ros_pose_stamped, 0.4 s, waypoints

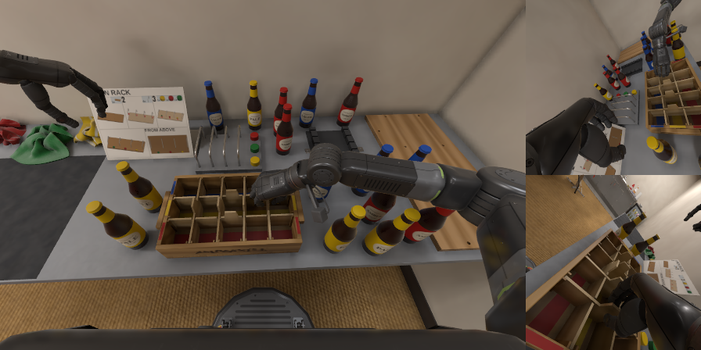R 374 -13 898, 20 6 -98, -5 100 5, 19, tips 15 30 124, 20 64 125, 4 64 125, -12 64 122, -27 64 109. L 443 381 1144, 5 -7 -100, -57 82 -9, 40, tips 15 -19 125, 21 -74 125, 4 -74 126, -13 -75 122, -28 -76 110. Base. Head 0 52. Camera 75 2 1417, 61 0 -79, 0 -100 0
right_pose: {position: {x: 0.3740, y: -0.0132, z: 0.8975}, orientation: {x: -0.024, y: 0.994, z: 0.028, w: 0.100}}
right_gripper: {position: 0.0187}
right_thumb: {thumb_x: 0.0148, thumb_y: 0.0299, thumb_z: 0.1244}
right_index: {index_x: 0.0204, index_y: 0.0636, index_z: 0.1253}
right_middle: {middle_x: 0.0042, middle_y: 0.0636, middle_z: 0.1252}
right_ring: {ring_x: -0.0124, ring_y: 0.0638, ring_z: 0.1218}
right_little: {little_x: -0.0272, little_y: 0.0638, little_z: 0.1094}
left_pose: {position: {x: 0.4425, y: 0.3806, z: 1.1443}, orientation: {x: -0.298, y: 0.954, z: -0.042, w: 0.012}}
left_gripper: {position: 0.0400}
left_thumb: {thumb_x: 0.0152, thumb_y: -0.0192, thumb_z: 0.1245}
left_index: {index_x: 0.0212, index_y: -0.0744, index_z: 0.1255}
left_middle: {middle_x: 0.0040, middle_y: -0.0740, middle_z: 0.1256}
left_ring: {ring_x: -0.0126, ring_y: -0.0745, ring_z: 0.1216}
left_little: {little_x: -0.0278, little_y: -0.0762, little_z: 0.1095}
base: {forward: 0.0000, left: 0.0000, turn_left: 0.000}
head: {pan: 0.001, tilt: 0.900}

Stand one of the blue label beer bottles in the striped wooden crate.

right_pose: {position: {x: 0.3739, y: -0.0133, z: 0.9006}, orientation: {x: -0.024, y: 0.994, z: 0.028, w: 0.100}}
right_gripper: {position: 0.0198}
right_index: {index_x: 0.0209, index_y: 0.0642, index_z: 0.1253}
right_middle: {middle_x: 0.0043, middle_y: 0.0637, middle_z: 0.1257}
right_ring: {ring_x: -0.0124, ring_y: 0.0651, ring_z: 0.1218}
right_little: {little_x: -0.0272, little_y: 0.0672, little_z: 0.1094}
left_pose: {position: {x: 0.4423, y: 0.3806, z: 1.1443}, orientation: {x: -0.298, y: 0.954, z: -0.042, w: 0.011}}
left_gripper: {position: 0.0402}
left_thumb: {thumb_x: 0.0155, thumb_y: -0.0196, thumb_z: 0.1245}
left_middle: {middle_x: 0.0040, middle_y: -0.0740, middle_z: 0.1255}
left_ring: {ring_x: -0.0126, ring_y: -0.0746, ring_z: 0.1216}
left_little: {little_x: -0.0278, little_y: -0.0756, little_z: 0.1095}
head: {pan: -0.002, tilt: 0.900}
